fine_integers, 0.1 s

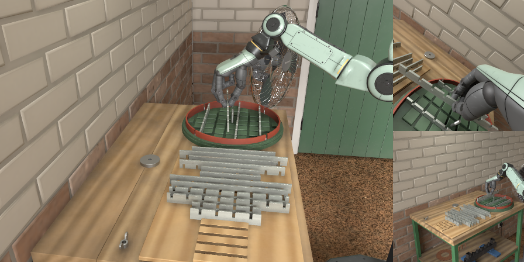R 509 -284 99, 6 6 -100, 97 -23 4, 0, tips 19 49 147, 31 67 149, 7 67 149, -13 51 67. Base. Camera 776 733 514, -14 -88 -44, -99 16 -1
50917,-28405,9870,-24462,-19431,-1303,0,1933,4902,14742,3108,6658,14935,706,6659,14898,-1334,5135,6742,0,0,0

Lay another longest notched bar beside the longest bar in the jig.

49900,-32124,9286,-25104,-18737,-1199,0,2132,7324,13645,2807,5239,14347,669,5500,14317,-1329,5050,6791,1,2,-1
